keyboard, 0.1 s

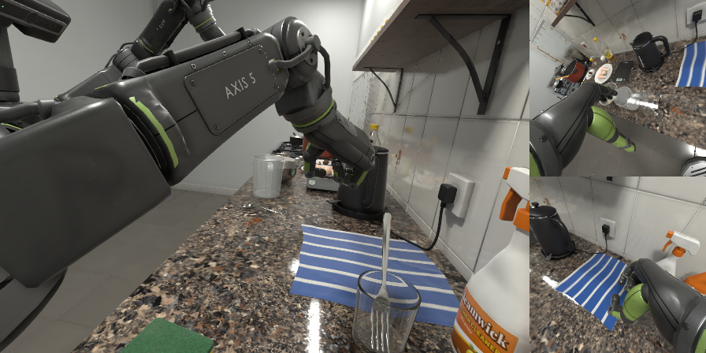R 118 110 416, -1 87 50, 100 0 1, 11, tips 18 29 106, 17 66 107, 7 44 74, -10 41 66, -21 39 59. L -112 -67 776, 0 100 0, -83 0 -55, 96, tips 15 12 123, 21 -106 124, 4 -106 125, -13 -107 122, -28 -104 102. Camera 321, 2 26 97, 100 -6 0

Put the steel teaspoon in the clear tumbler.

R> a6 f2 w15 k2 q3 x1 thumb -1 1 0 index 0 -1 0 ring 0 0 -1
